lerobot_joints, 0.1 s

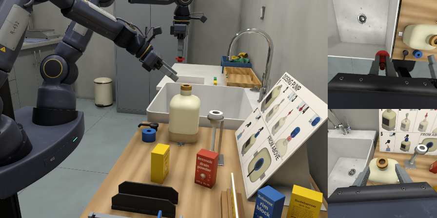R joints -72 53 -22 81 -54 36 83, 493 231 242, 77 16 -61, 20 -98 0, 66. L joints 7 24 -15 61 -13 89 -20, 490 434 292, 0 0 -100, 0 -100 0, 14. Torso joints 505. Base. Camera 618 -718 454, -15 93 -34, 98 17 3
{"right_j1.pos": -71.7, "right_j2.pos": 53.4, "right_j3.pos": -21.6, "right_j4.pos": 81.4, "right_j5.pos": -53.8, "right_j6.pos": 36.1, "right_j7.pos": 82.6, "right_grip.pos": 60, "left_j1.pos": 6.6, "left_j2.pos": 23.7, "left_j3.pos": -14.7, "left_j4.pos": 60.9, "left_j5.pos": -13.3, "left_j6.pos": 89.0, "left_j7.pos": -20.4, "left_grip.pos": 13, "t1.pos": 505.3, "forward.pos": 0.0, "left.pos": 0.0, "turn_left.pos": 0.0}

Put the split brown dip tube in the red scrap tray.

{"right_j1.pos": -71.2, "right_j2.pos": 54.5, "right_j3.pos": -22.0, "right_j4.pos": 80.8, "right_j5.pos": -54.2, "right_j6.pos": 35.1, "right_j7.pos": 83.0, "right_grip.pos": 60, "left_j1.pos": 6.6, "left_j2.pos": 23.6, "left_j3.pos": -14.7, "left_j4.pos": 60.9, "left_j5.pos": -13.3, "left_j6.pos": 89.0, "left_j7.pos": -20.4, "left_grip.pos": 0, "t1.pos": 505.3, "forward.pos": 0.1, "left.pos": 0.0, "turn_left.pos": 0.0}
